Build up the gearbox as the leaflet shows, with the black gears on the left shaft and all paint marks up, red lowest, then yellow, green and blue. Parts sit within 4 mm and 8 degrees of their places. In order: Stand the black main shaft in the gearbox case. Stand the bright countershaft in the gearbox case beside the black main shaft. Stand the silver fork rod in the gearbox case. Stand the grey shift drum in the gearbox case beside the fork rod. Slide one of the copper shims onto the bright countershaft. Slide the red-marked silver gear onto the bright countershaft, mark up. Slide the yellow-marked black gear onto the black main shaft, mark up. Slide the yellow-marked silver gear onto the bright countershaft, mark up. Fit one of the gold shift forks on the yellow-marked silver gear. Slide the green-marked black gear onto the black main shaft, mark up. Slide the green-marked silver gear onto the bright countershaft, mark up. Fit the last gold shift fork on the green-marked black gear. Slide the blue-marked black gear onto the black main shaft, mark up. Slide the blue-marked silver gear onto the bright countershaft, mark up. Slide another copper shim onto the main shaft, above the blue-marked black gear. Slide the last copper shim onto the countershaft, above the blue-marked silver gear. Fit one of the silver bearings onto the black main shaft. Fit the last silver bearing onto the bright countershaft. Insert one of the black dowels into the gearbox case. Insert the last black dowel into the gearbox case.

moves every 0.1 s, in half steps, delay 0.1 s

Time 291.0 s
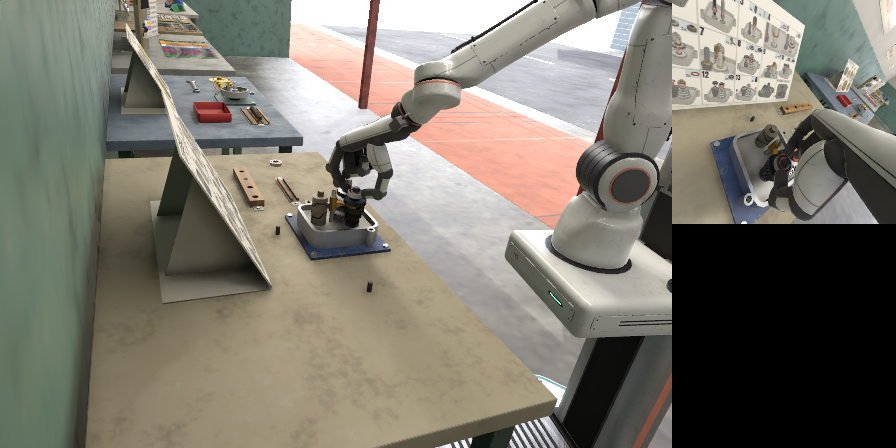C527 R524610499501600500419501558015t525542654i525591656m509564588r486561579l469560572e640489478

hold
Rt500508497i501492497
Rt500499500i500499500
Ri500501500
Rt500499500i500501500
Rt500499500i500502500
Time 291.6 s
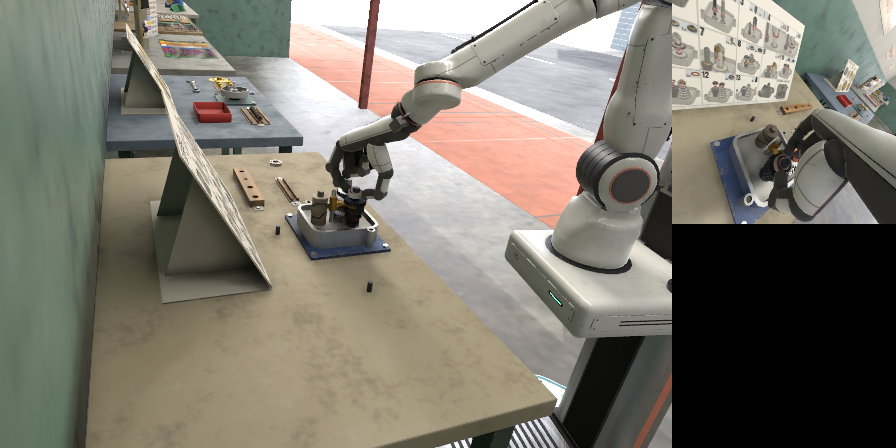C527 R525610499501600500419501558017t525539654i524592656m509564588r486561579l469560572e640489478

Rt500498500i500502500
Rt499495500i499505500m500498506r500498505l501498504
Ri499505500m500497510l500499505
Rt499497500i499503500m500497511r500497510l501497508
Ri500501500m500500509r500499506l500499504
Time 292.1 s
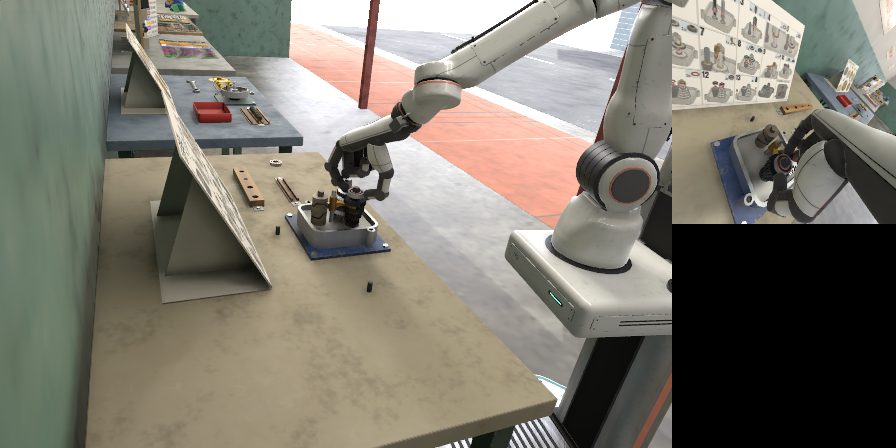C527 R525610498501600500419501558023t524535654i524597656m509562594r486559583l469558575e640489478

R501490502m500501507r499500505
R499476503r500500503l500500502
R493464517r500500503
R480460542l501500502
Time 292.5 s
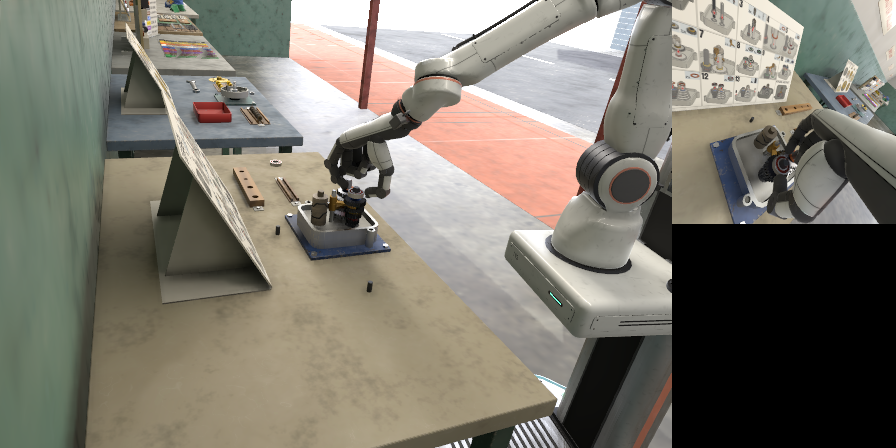C527 R524607499501600500419501558025t523534654i524598656m509562604r486558590l469557580e641489478

R467468566500498500500r500499502l501500502
R459486585
R455504597501498502500m499500501l500499502
R453516598r500500501
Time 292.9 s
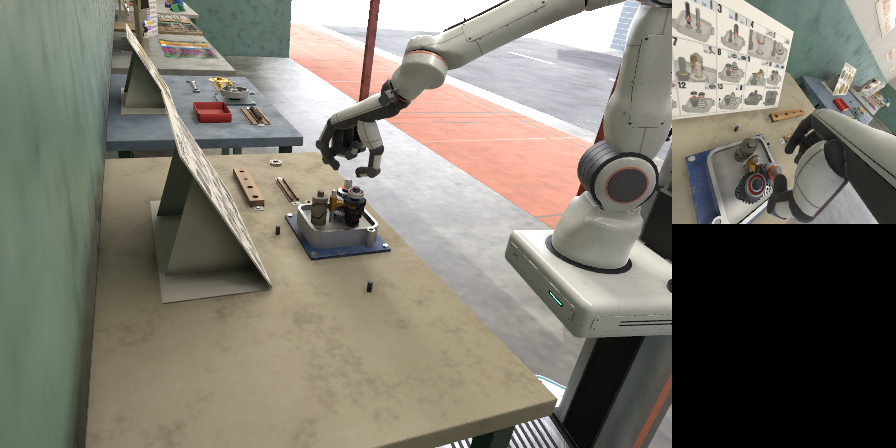C527 R518601511502600500418502557025t523534654i524598656m509562605r486557593l469557583e637489480

R453520598503498503500
R456522595l501499501
R455522599
R455522597503500503500
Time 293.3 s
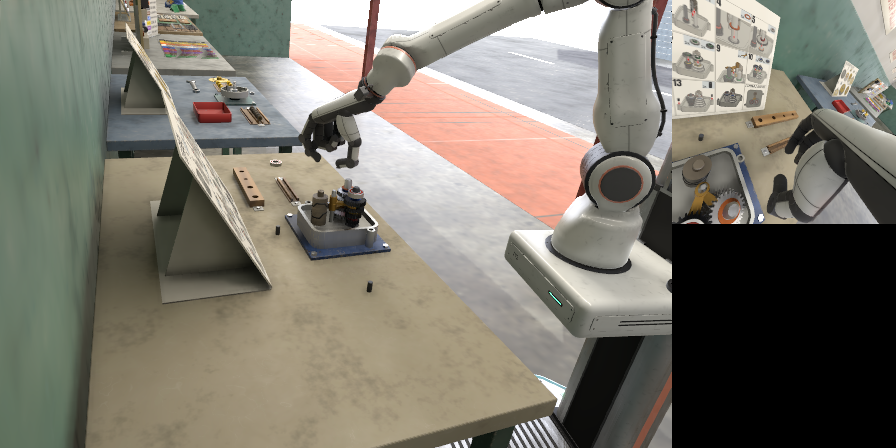C527 R508606532502600499417502556025t523534654i524598656m508562606r486557594l469556584e622492487

R455522597503498503500
R457522597
R457522597
R456522595503500503500
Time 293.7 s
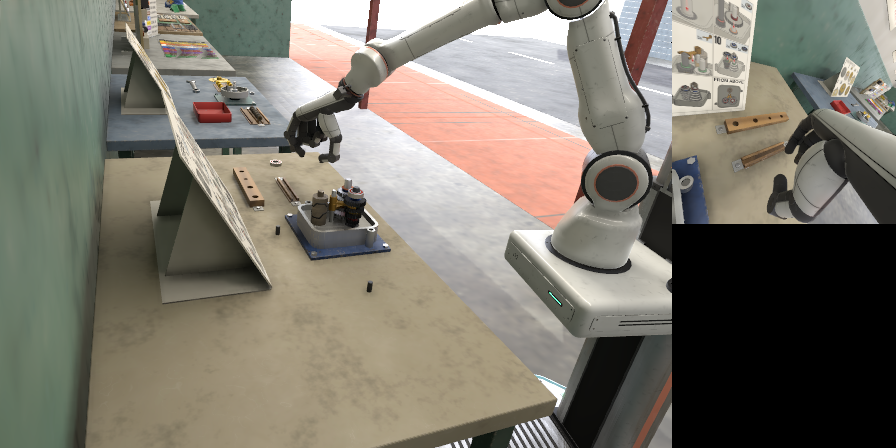C527 R498611553502600499416502554025t523534654i524598656m508562606r486557594l470555585e609500497

R455522593504498505500
R455522593
R455522593
R454522596503500503500
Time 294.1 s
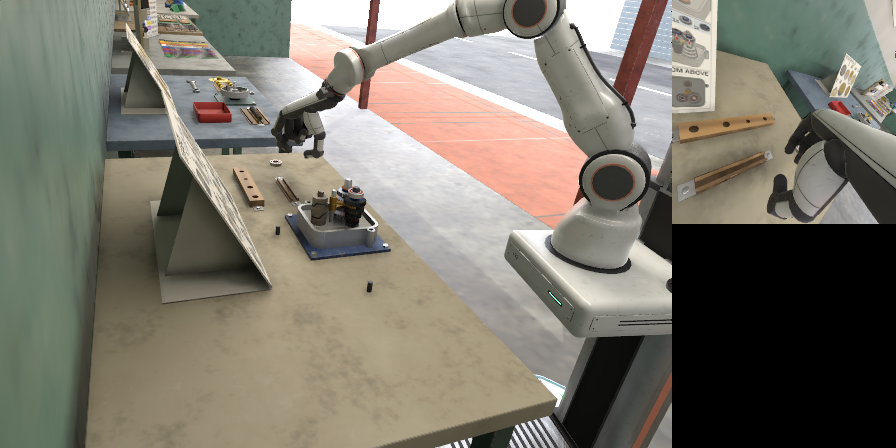C527 R488616574501600500415501553025t523534654i524598656m508562606r486557594l470555585e598511509

R455524593503498503500
R457524591
R462528580
R469534563502500506500
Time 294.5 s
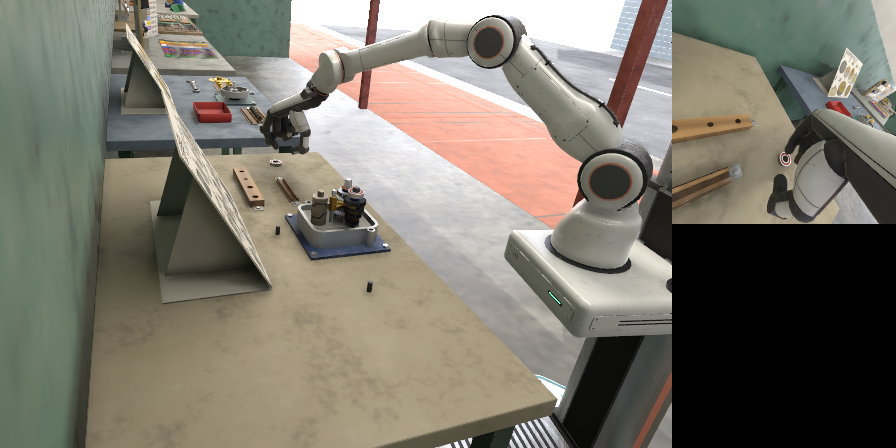C527 R478621595501600500415501552025t523534654i524598656m508562606r486557594l470555585e587529522

R480536541
R490534520503500503500
R495522504
R499510498
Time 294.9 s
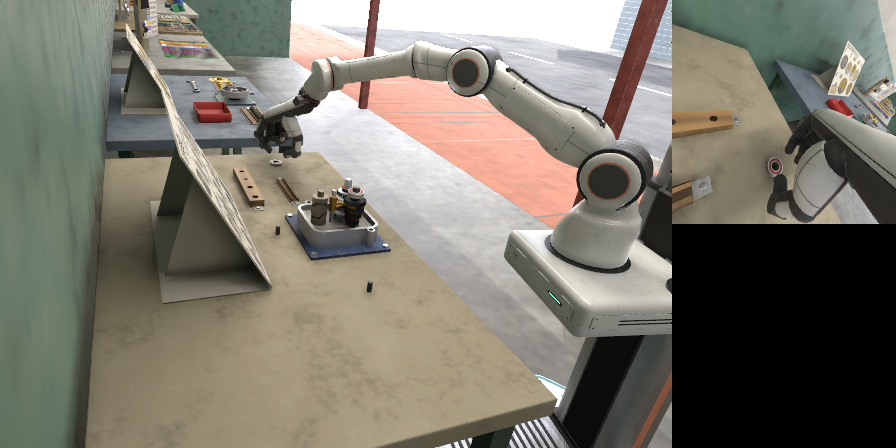C527 R473628605500600500415500552025t523534654i524599656m508562606r486557594l470555585e583543529

hold
hold
hold
hold
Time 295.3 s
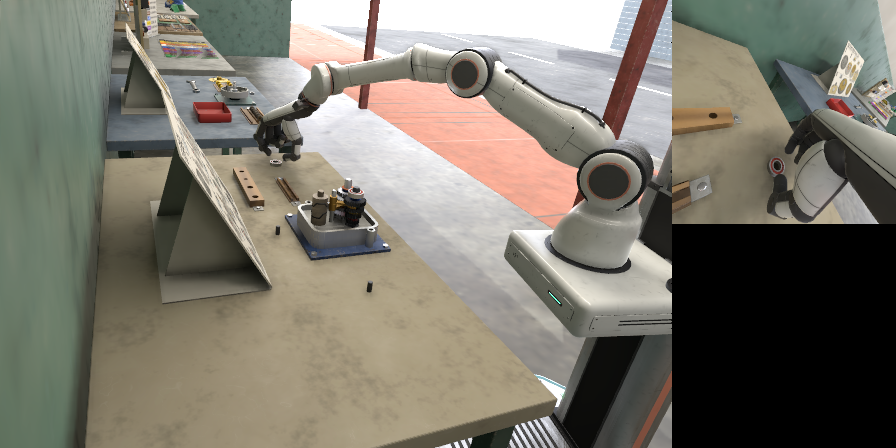C527 R472631605499600501415499552025t523534654i524599656m508562606r486557594l470555585e583544529

hold
R503496495
hold
hold
hold
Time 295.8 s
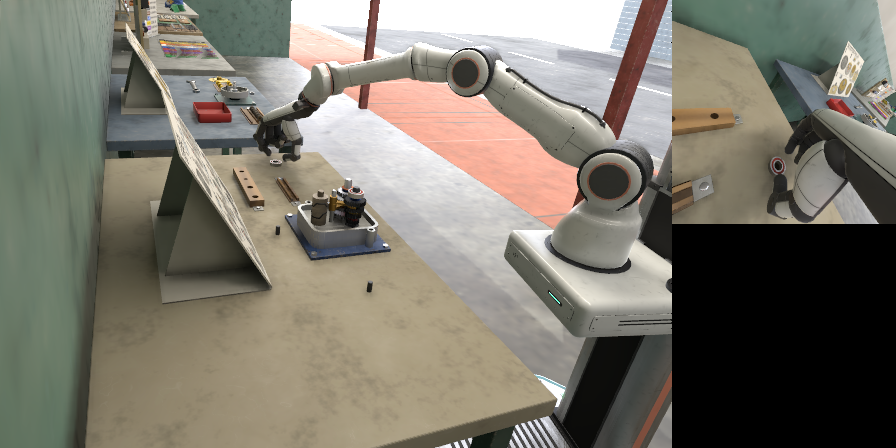C527 R472631605499600501415499552025t523534654i524599656m508562606r486557594l470555585e583543528

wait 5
R501512497
R499524496499500503500
R499526496
R501516497
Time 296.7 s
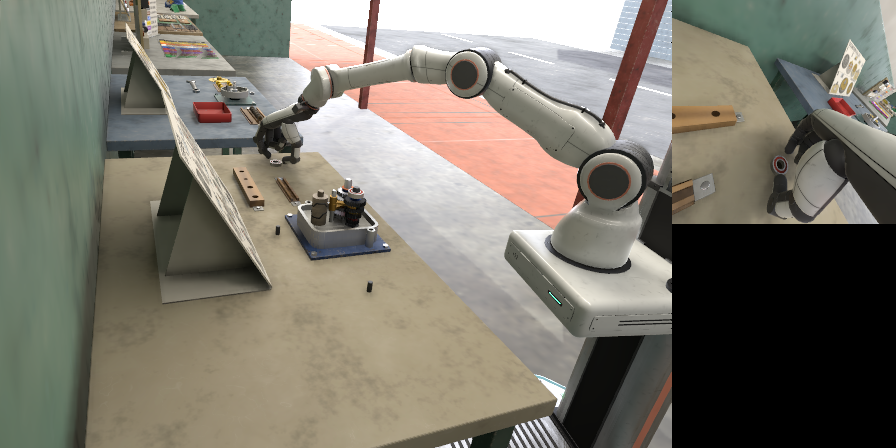C527 R472634604499600501415499552025t523534654i524599656m508562606r486557594l470555585e582544529

hold
R502500499
hold
hold
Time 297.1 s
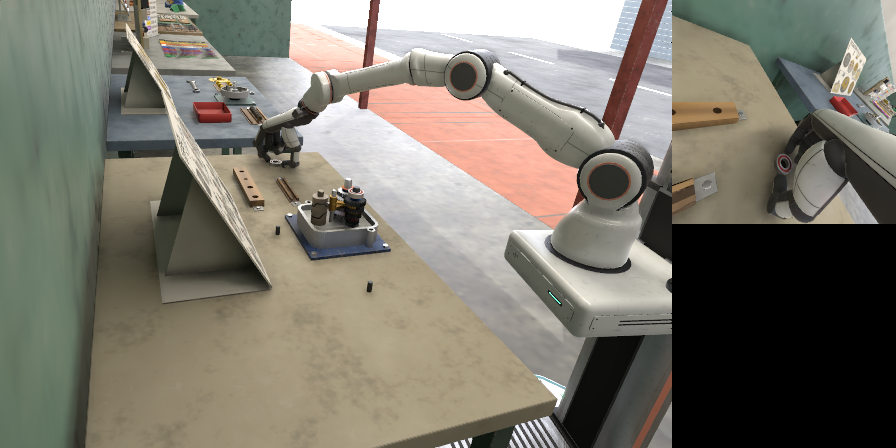C527 R472636604498600500415498552025t523534654i524598656m508562606r486557594l470555585e582545529

Rt501504500i500498500
Rt501506500i500496500
hold
Ri500496501
Ri500496500
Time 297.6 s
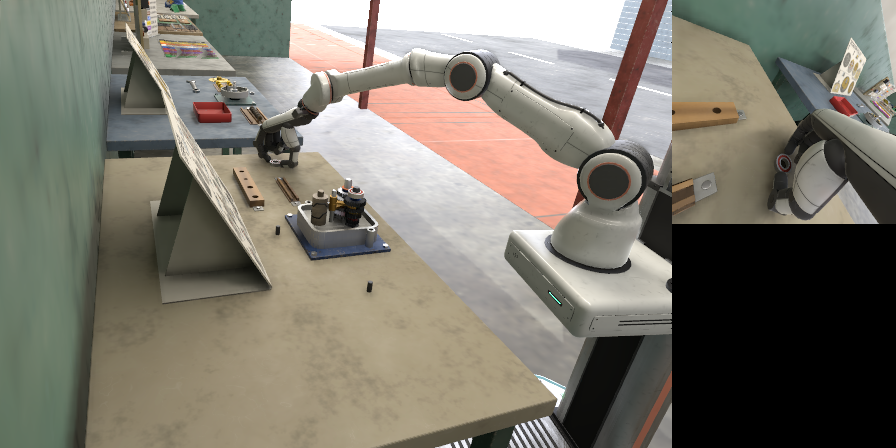C527 R472636604498600500415498552019t524539654i524596656m508562605r486557594l470555585e582545529

Rt500501500i501495500
Rt499497500i500499500
R503500497t500504498i501494498m500500498r500500498l500501498
Rt501512496i502489495m501500495r500500496l501500496
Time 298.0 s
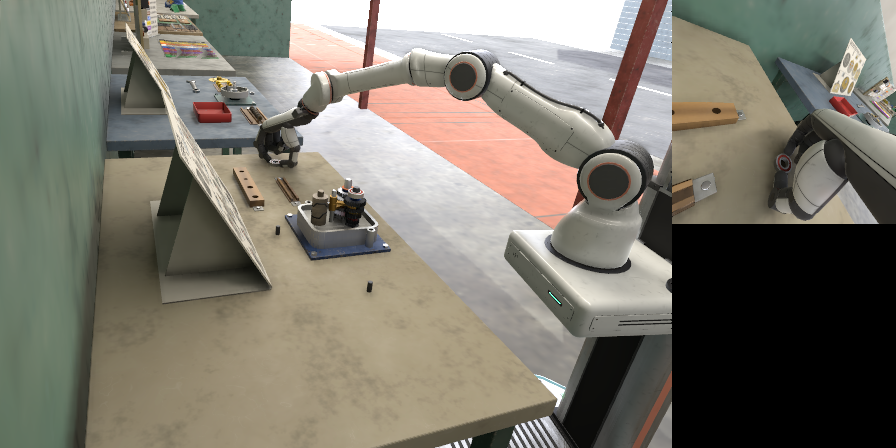C527 R472636605498600501415498552016t524540654i524593656m508562605r486557594l470555585e582545529

R503498497t502517494i503484493r500500496l501501496
Rm500500495r500500496l501501496
R502494499t502516495i503484494m500500496r500500496l501501496
Rm500500496r500500496
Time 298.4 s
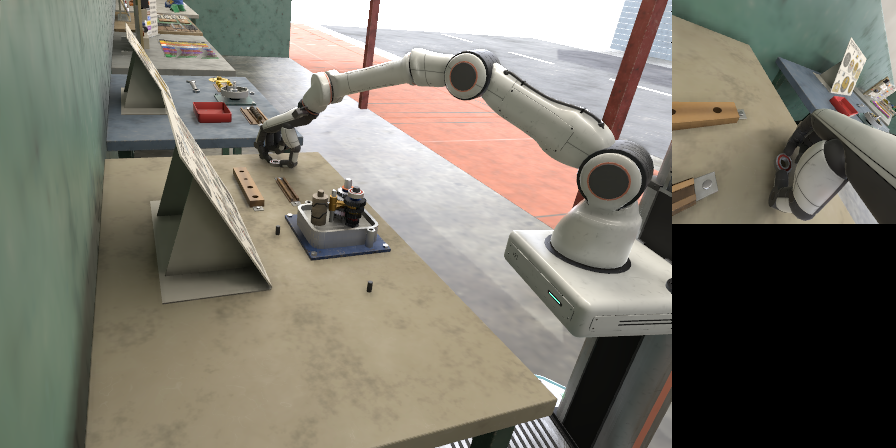C527 R472636604498600500415498552014t524541653i525591655m509562600r486557590l470556580e582545529

R502492499t502516494m500500496r500501496l500501497
R501488497m500500496r499501496l500501497
R501480497m500500496r499501496l500501497
R502474499m500500496r499501496l500501497
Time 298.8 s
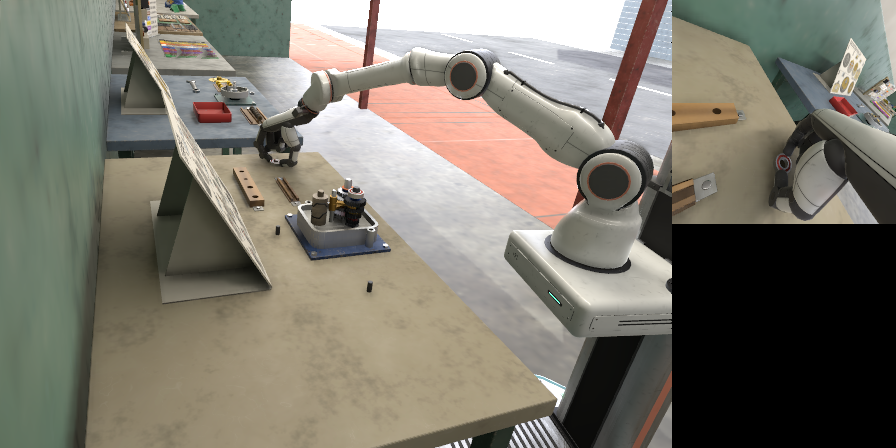C527 R472635604498600500415498552014t524541654i526591656m509562595r486557585l470557576e582544529

R502474499
R502476499m500501497r500502498l500501498
R501484497
hold
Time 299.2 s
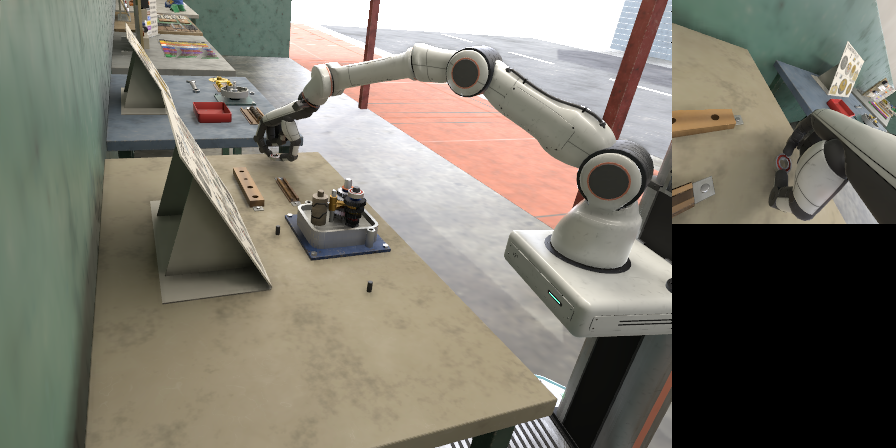C527 R472630604498600500415498552014t524542654i526591656m509562590r486559581l469559573e583543528

Rm500501499r500502499
hold
R503494497
R507478489500496500500
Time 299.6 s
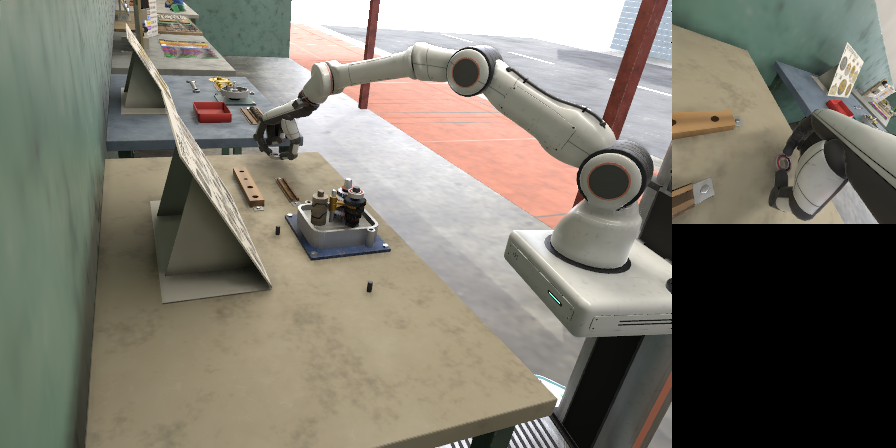C527 R472630604498600500415498552014t524542654i526591656m509564589r486561580l469559572e583543528

R513462477500494500500
R526456453502488499500
R538462430499482498500
R544466418499478498500
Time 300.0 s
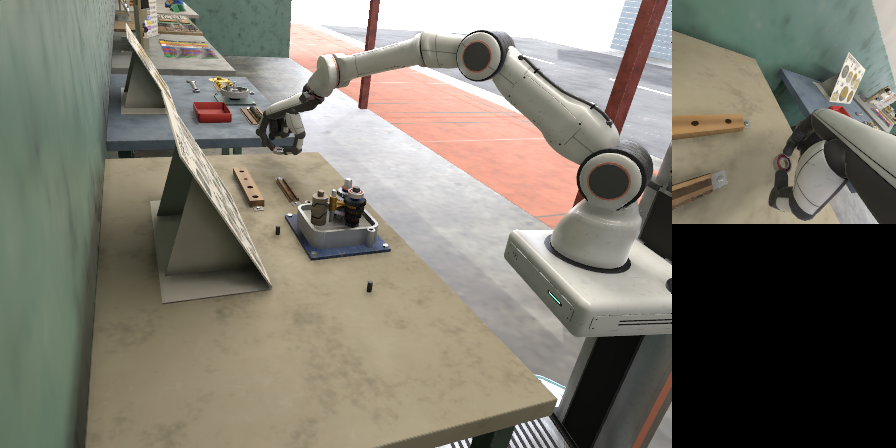C527 R475624599498600501412498548014t524542654i526591656m509564589r486561580l469559572e586534525

R548470410499476498500
R549470408497474497500
R548472410496474495500
R548472410497476497500
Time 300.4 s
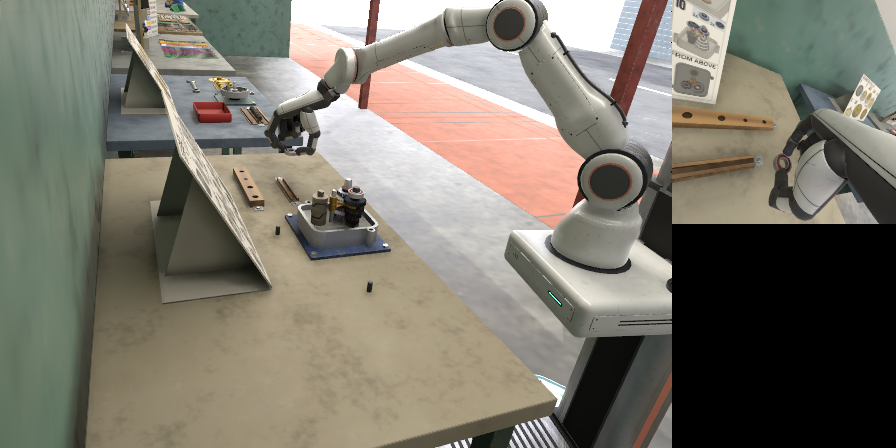C527 R485617578498600502404498530014t524542654i526591656m509564589r486561580l469559572e595516516

R547472408497476497500
R547472408497474497500
R548472410496474495500
R548472410496476495500
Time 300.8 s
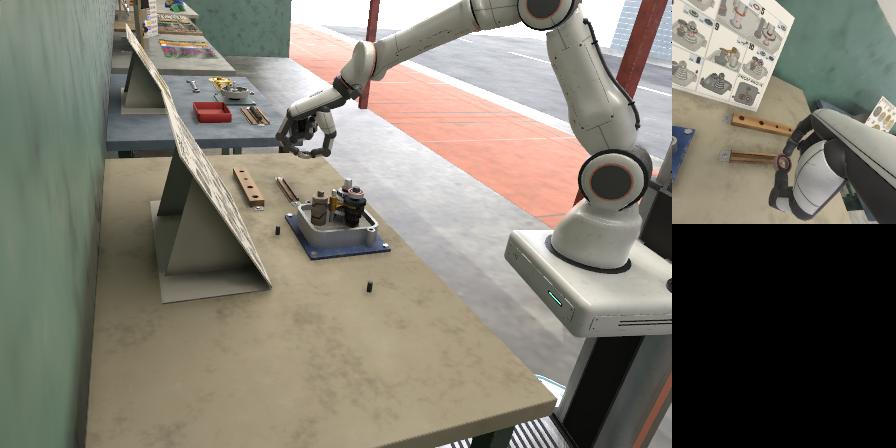C527 R494612561499600502401499514014t524542654i526591656m509564589r486561580l469559572e605505507

R547472408497476497500
R549472408499474496500
R548472410499474496500t503516493
R546472411497476497500
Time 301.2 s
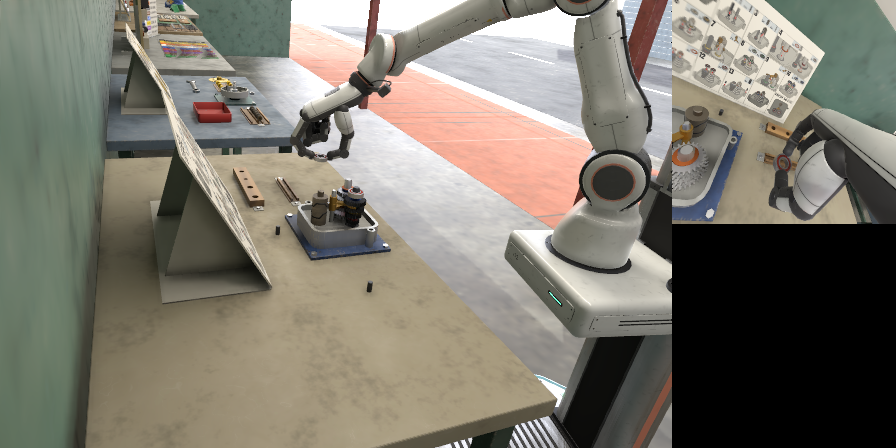C527 R505605539500600502400500494014t524542654i526591656m509564589r486561580l469559572e615497497

R545472409496476495500
R546472411498476494500
R545476413499476496500
R540488425497478497500
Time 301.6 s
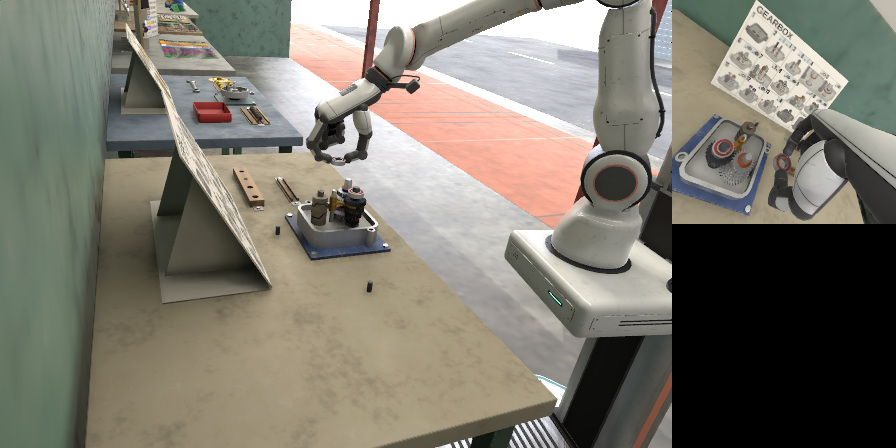C527 R513601522501600502402502478014t525542654i526591656m509564589r486561580l469559572e626492489

R531504441497484497500
R518518465497490497500
R508522485
R502516499
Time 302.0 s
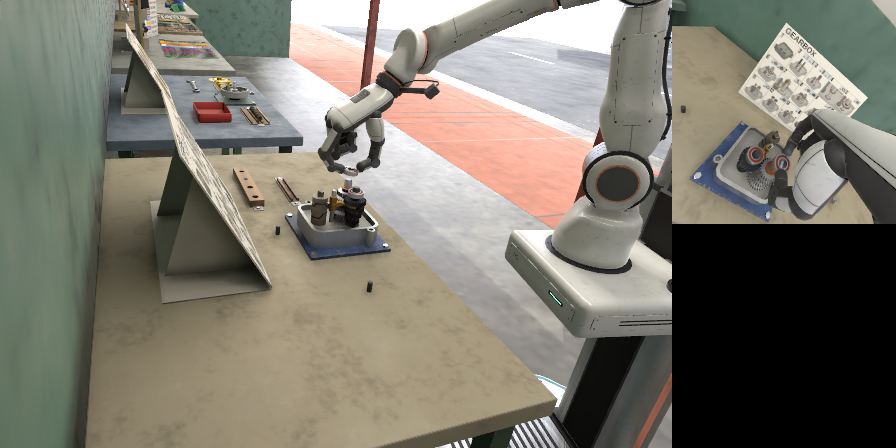C527 R520601509502600502406502466014t525542654i526591656m509564589r486561580l469559572e632490485

hold
R502498499
hold
hold
hold
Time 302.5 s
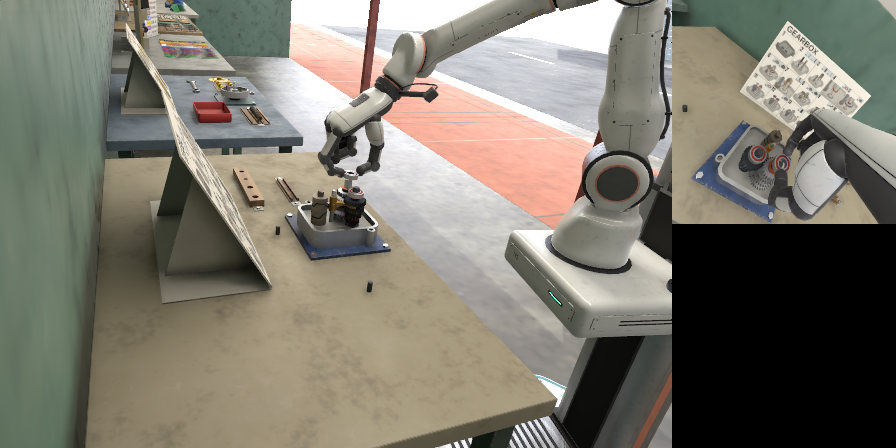C527 R520603509502600501406503466014t525542654i526591656m509564589r486561580l469559572e631490485

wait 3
R500498500501500497500
R498500501503500495500
R497500499503500495500
R499500498503500495500
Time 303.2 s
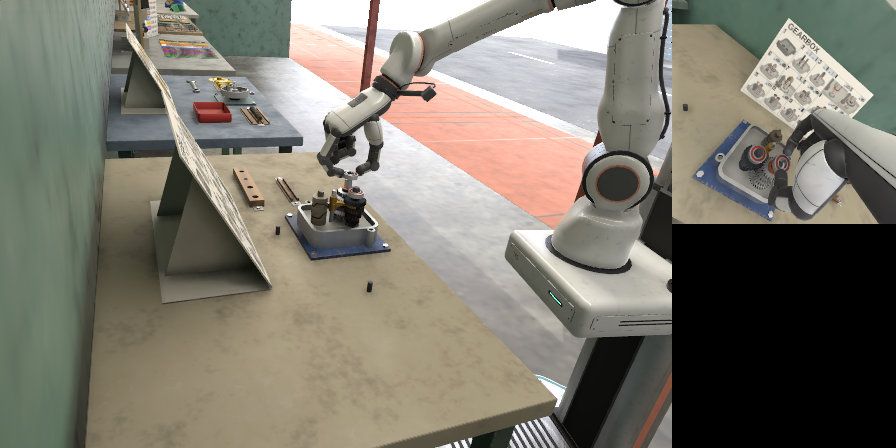C527 R520603509505600503406505466014t525542654i526591656m509564589r486561580l469559572e630491485

R499498498503500495500
R499500498503500495500
R497500499502498493500
R498500501503498495500
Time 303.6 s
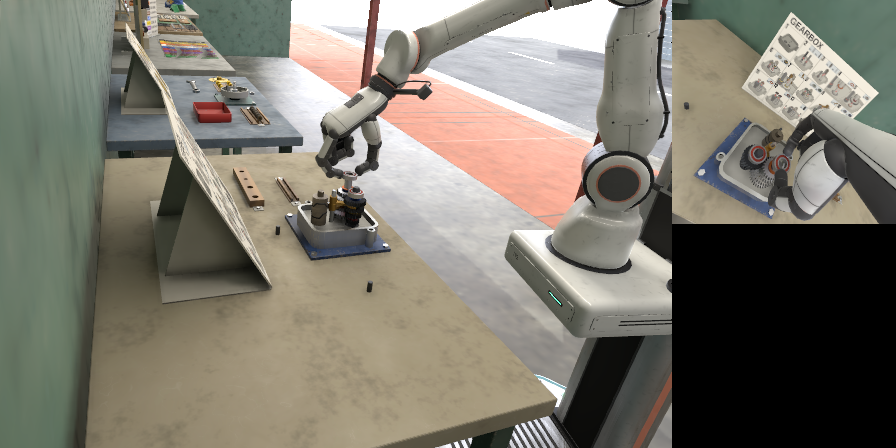C527 R520603509509600504406510466014t525542654i526591656m509564589r486561580l469559572e629491486

R500506500501500497500
R502512499
R502516499
R502518499
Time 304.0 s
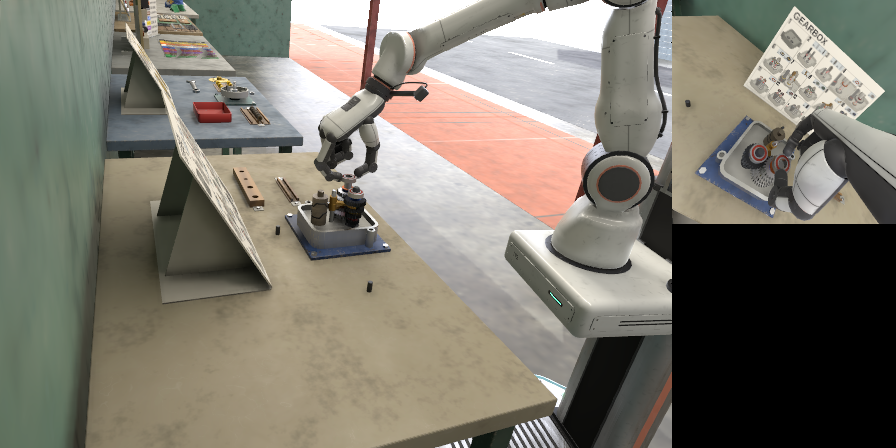C527 R520605509511599505407512466014t525542654i526591656m509564589r486561580l469559572e627491486

R502518499
R502516499
hold
hold
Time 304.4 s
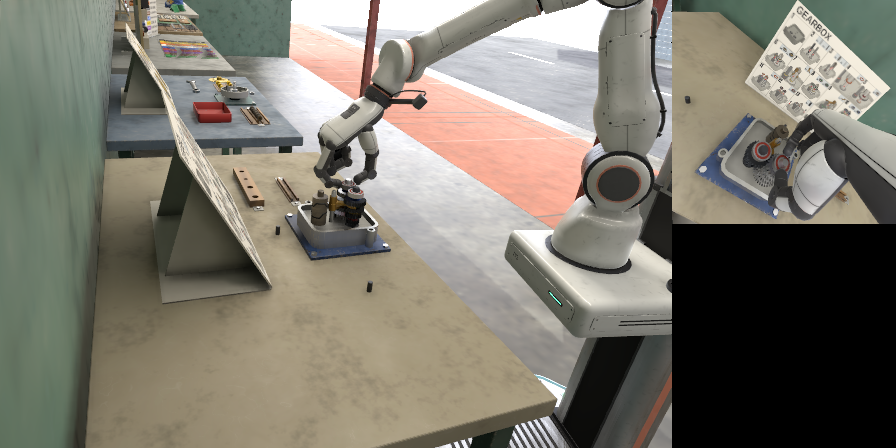C527 R520609509511599505407512466014t525542654i526591656m509564589r486561580l469559572e625492487

hold
R500500500t502513495i501489496
Rt500504499i500496499
Rt500499500i500501500
Rt500498500
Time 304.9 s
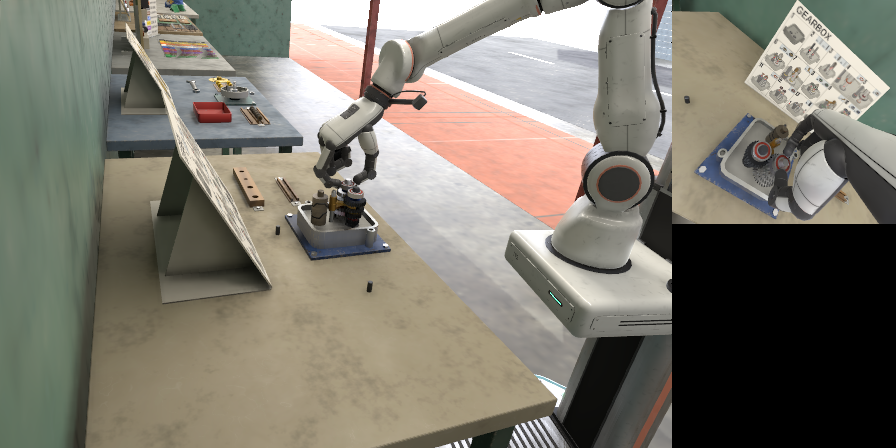C527 R520609509511599505407512466014t525542654i526591656m509564589r486561580l469559572e625492487

Rt500498500i500502500
Rt500497500i500503500
Rt499494500i499506500m500499503r500499502l500499502
Rt499493500i499506500m500499508r500500505
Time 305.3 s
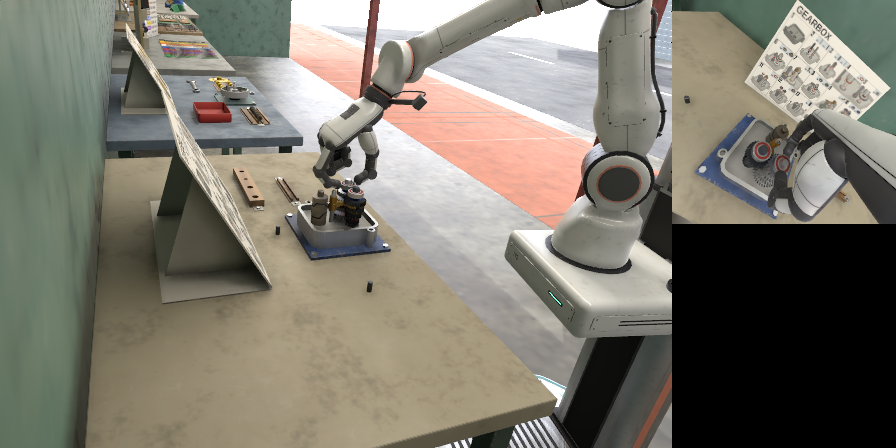C527 R519609509511599505407512466017t525540654i526592656m509564589r486561580l469559572e625492487

Rt499496500m500498512r500498505l500499506
Rt499499500i499502500m500498510r500495506l502496506
R502496499m500500508r500496506l501498508
R502482499r500498505
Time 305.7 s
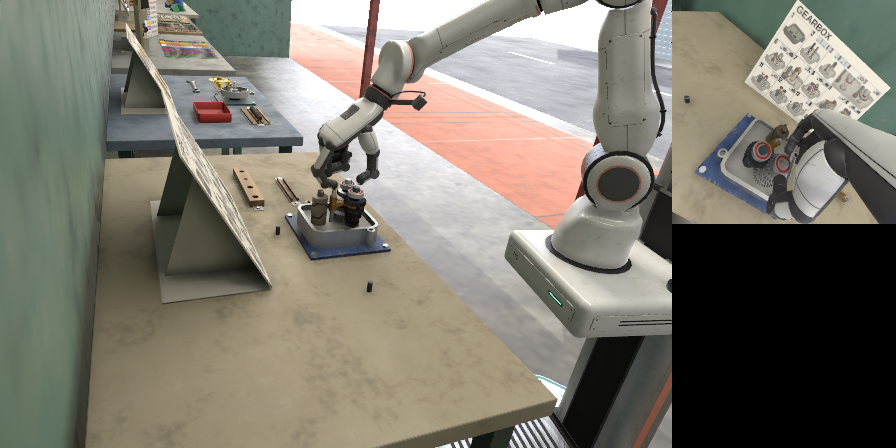C527 R519609509511599505407512466025t524533654i524599656m509561600r486558586l469557578e625492487

R503466497501498502500m500501503r500500503l500501504
R506444487497488505500r500500503l501500503
R509432476495480510500m500500501
R509438472494476513500r500501502
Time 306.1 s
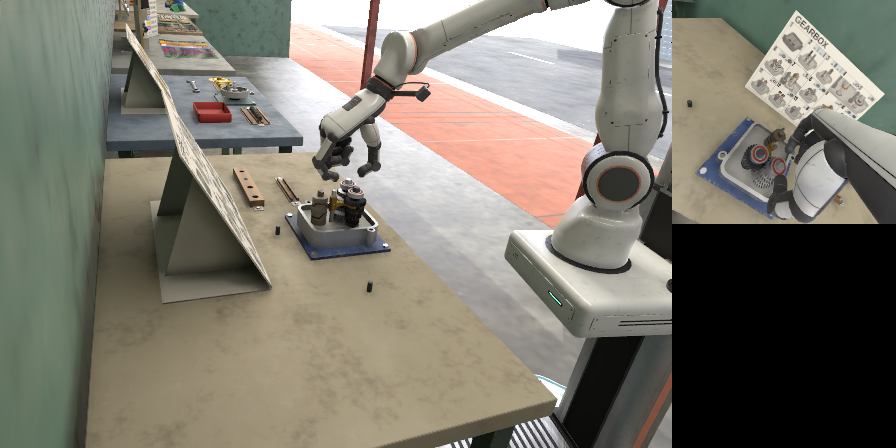C527 R520603508509599505408510463025t523534654i524599656m509562605r486556591l470556584e628491486

R510460473493478511500r500501502
R507488483494484506500
R503506491494490502500
R503512495
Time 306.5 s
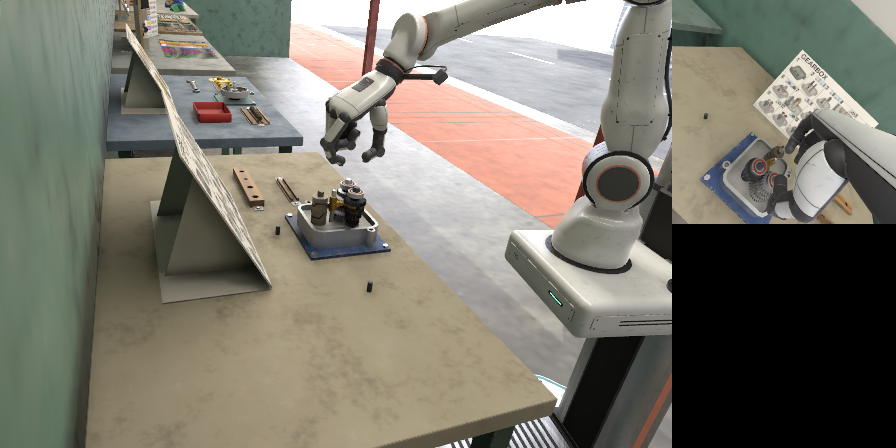C527 R521593503500600502414501449025t523534654i524599656m509562605r486557594l470556585e634490484

R501504497498500501500
R502500499
hold
hold
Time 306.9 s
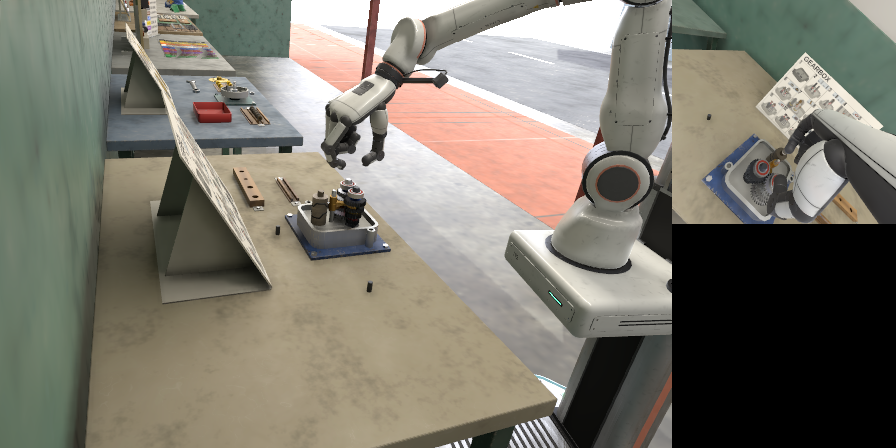C527 R521595502500600500415500447025t523534654i524599656m509562605r486557594l470556585e633490484

hold
hold
R501500502
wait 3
Rt500500502i499502503
Rt501492511i498512513
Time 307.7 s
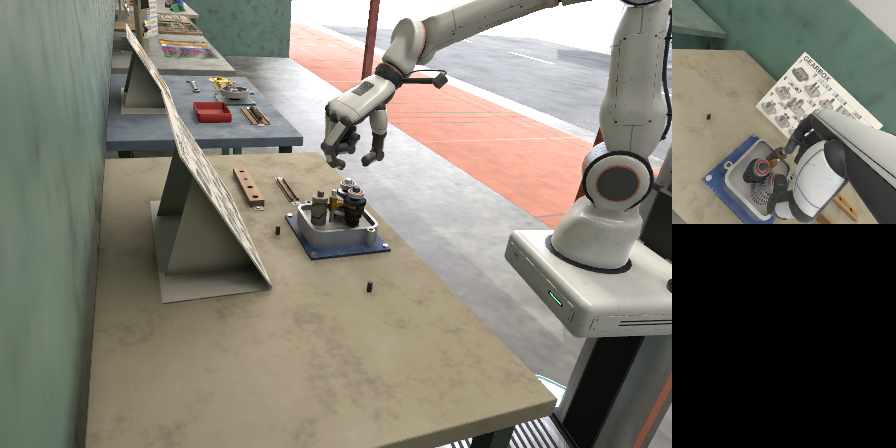C527 R521595502500600500415500447025t523534654i524599656m509562605r486557594l470556585e632490484

Rt501475521i497530521
Rt501463520i499540516
Rt501460509i500533506
Rt497475500i501515500
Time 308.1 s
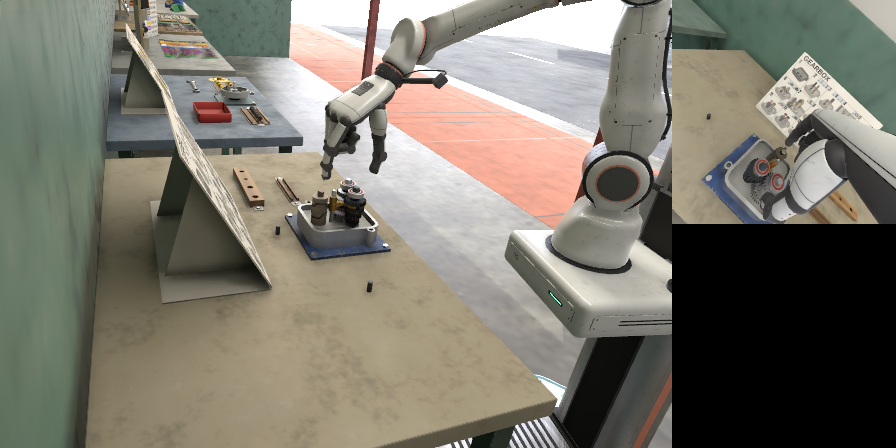C527 R521595502500600500415500447076t524503677i521637678m509562605r486557594l470556585e632490484

Ri500506499
Rt497496499
hold
hold
